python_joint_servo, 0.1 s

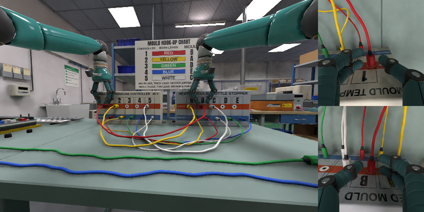R joints 122 47 -67 58 88 -100 -57, 667 -157 125, 8 0 -100, -9 100 -1, 26, tips 0 -22 146, 12 21 147, -12 21 146. L joints 118 59 -66 53 88 -99 -78, 677 308 124, 8 0 -100, 15 99 2, 26, tips 0 22 146, 12 -21 147, -12 -21 147. Torso joints 353. Base. Camera 182 6 123, 100 6 -5, 6 -100 0
right.servo_j([2.125, 0.817, -1.169, 1.009, 1.544, -1.741, -0.992])
right.gripper.move(0.026)
right.move_thumb(0.000, -0.022, 0.146)
right.move_index(0.012, 0.021, 0.147)
right.move_middle(-0.012, 0.021, 0.146)
left.servo_j([2.061, 1.038, -1.159, 0.928, 1.541, -1.735, -1.362])
left.gripper.move(0.026)
left.move_thumb(0.000, 0.022, 0.146)
left.move_index(0.012, -0.021, 0.147)
left.move_middle(-0.012, -0.021, 0.147)
torso.move(0.353)
base.move(0.000, 0.000, 0.000)

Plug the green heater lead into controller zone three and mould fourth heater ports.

right.servo_j([2.129, 0.854, -1.155, 1.097, 1.556, -1.771, -0.842])
right.gripper.move(0.027)
left.servo_j([2.056, 1.080, -1.146, 1.020, 1.549, -1.756, -1.207])
left.move_index(0.012, -0.020, 0.147)
left.move_middle(-0.012, -0.022, 0.147)
